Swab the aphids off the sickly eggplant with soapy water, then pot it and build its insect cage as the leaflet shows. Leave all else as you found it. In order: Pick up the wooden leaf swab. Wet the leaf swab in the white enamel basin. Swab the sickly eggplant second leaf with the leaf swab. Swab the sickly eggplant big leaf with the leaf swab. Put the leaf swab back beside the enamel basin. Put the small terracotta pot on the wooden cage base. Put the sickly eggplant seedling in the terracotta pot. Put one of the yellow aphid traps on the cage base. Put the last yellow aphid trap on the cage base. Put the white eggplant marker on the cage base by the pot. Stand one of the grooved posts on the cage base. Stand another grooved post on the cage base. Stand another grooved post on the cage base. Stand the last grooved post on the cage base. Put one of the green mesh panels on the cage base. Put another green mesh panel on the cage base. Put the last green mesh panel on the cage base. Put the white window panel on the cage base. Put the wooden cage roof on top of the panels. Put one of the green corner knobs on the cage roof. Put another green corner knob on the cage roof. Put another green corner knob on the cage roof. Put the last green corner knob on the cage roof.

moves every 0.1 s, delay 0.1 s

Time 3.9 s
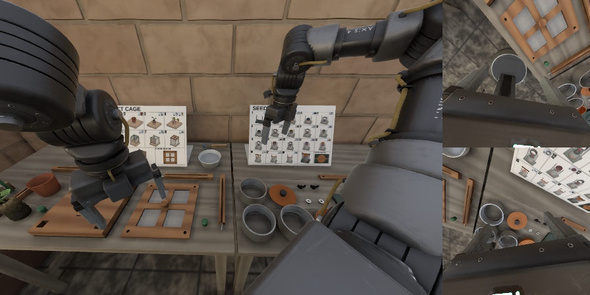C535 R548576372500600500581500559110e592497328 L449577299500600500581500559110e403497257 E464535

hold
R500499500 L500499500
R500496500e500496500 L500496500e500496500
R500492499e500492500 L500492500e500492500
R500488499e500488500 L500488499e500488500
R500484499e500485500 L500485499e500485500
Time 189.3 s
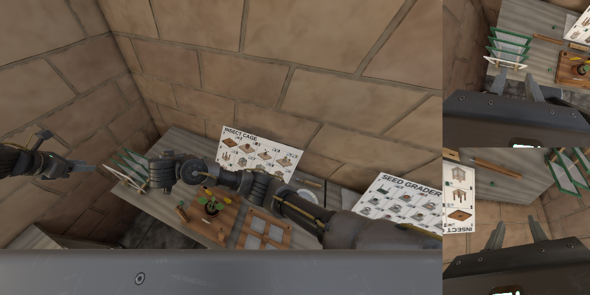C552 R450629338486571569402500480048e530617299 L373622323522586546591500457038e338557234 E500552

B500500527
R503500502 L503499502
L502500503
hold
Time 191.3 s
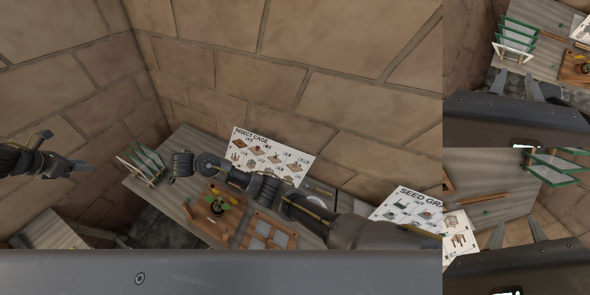C552 R454649350474576559414453522048e541623297 L373621323522586546591500458038e337556235 E500552

R520543517481526530500e526512492
R523544515479527530500e528513492
R526543513478528530500e528512491
R529542510477529530500e528511490
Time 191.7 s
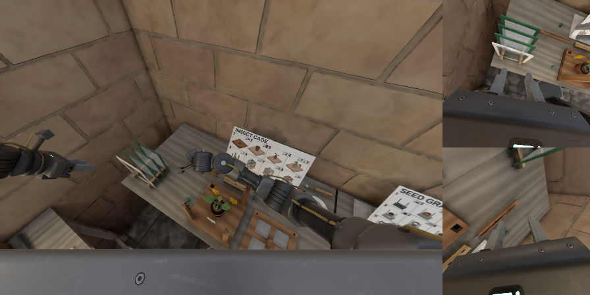C552 R463667356462578549456438564048e552628294 L373621323521586546591500458038e337556235 E500552

R530539507476529528500e528509490
R532536505476529527500e527508490
R531532503477527525500e525507490
R531528502478525523500e523506490
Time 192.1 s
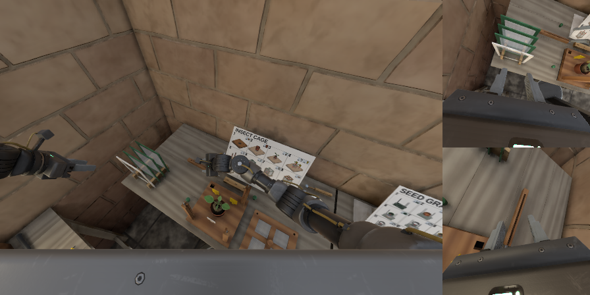C552 R477683359448576540515462591048e563632290 L373622323521586546591500457038e337556235 E500552

R528523500479521520500e520505492
R525519500482519517500e518504493
R522516499485516514500e515503493
R518511499488513512500e512502494
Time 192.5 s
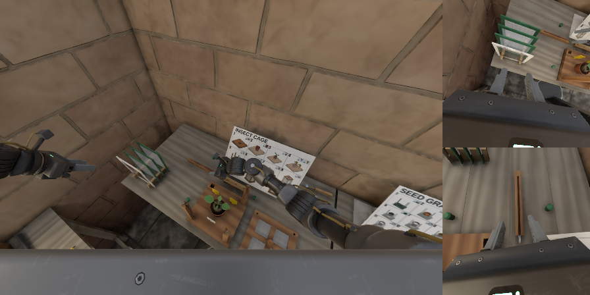C552 R486690358442572537542488590048e570633286 L373621323521586546591500458038e337556235 E500552

R513507500491509508500e508501496
R507504499495505505500e504501498
hold
hold
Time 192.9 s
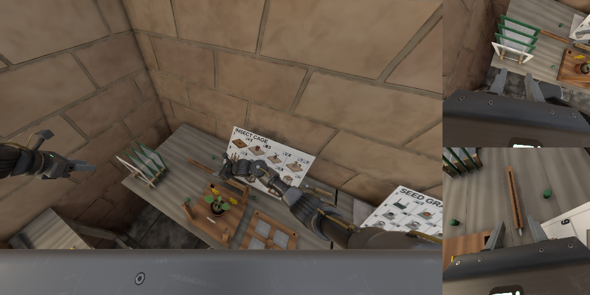C552 R490692358439570536551500586048e572634285 L373621323521586546591500458038e337556235 E500552

hold
R498507501
R495515503499501500500
R492522504
R490523505500501500500
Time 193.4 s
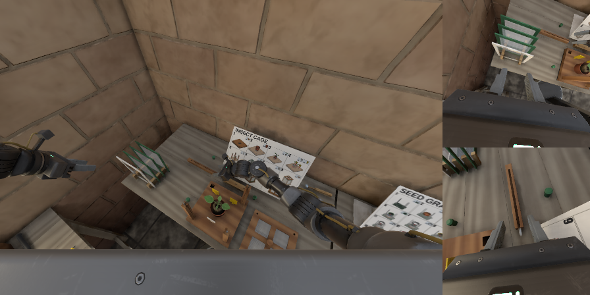C552 R488696359439571536551501586048e568633286 L373621323521586546591500458038e337556235 E500552

R490522505
R491518505
R494513504
R496509503
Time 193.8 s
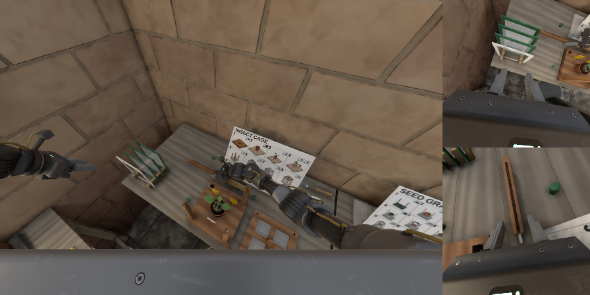C552 R485705361439571536551501586048e561632289 L373622323521586546591500458038e337556235 E500552

hold
hold
hold
R500500500500500500460
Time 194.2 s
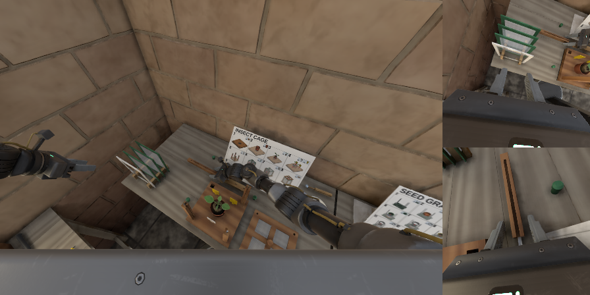C552 R484707362439571536551500586048e559632290 L373621323521586546591500458038e337556235 E500552

R500500500
hold
hold
hold
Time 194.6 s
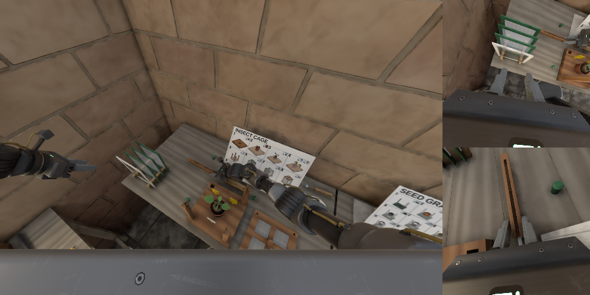C552 R484707362439571536551500586022e559632290 L373622323521586546591500458038e337556235 E500552

hold
R501499499
R500490499
R500479500500500499500
R498468500504495498500
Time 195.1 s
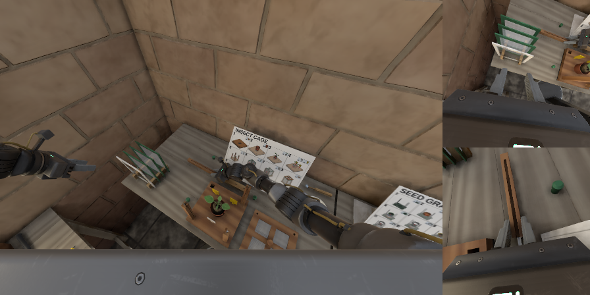C552 R484704361439571536551500586022e562632289 L373622323521586546591500458038e337556235 E500552

R497463498508490496500
R495464498513484494500
R495468498516479492500
R494474497518477491500
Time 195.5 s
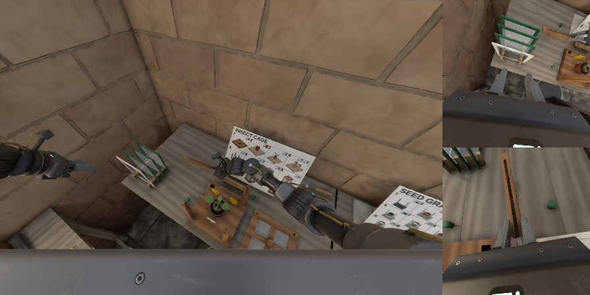C552 R482689361439571535532482593022e569630291 L373621323521586546591500457038e337556235 E500552

R493477496518477491500
R494479495518478491500
R496479495519478491500
R498479494519478491500
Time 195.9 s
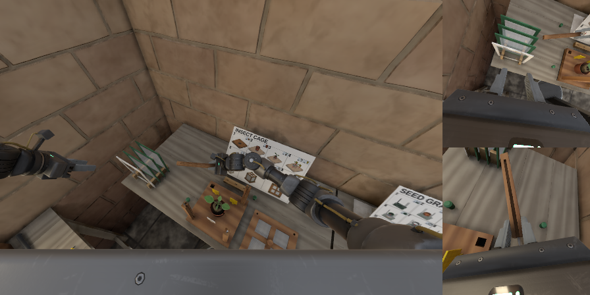C552 R480681359437570534502458591022e574626296 L373622323521586546591500458038e337556235 E500552

R498479494518478491500
R499480494518478491500
R499482493519478491500
R500483493519478491500
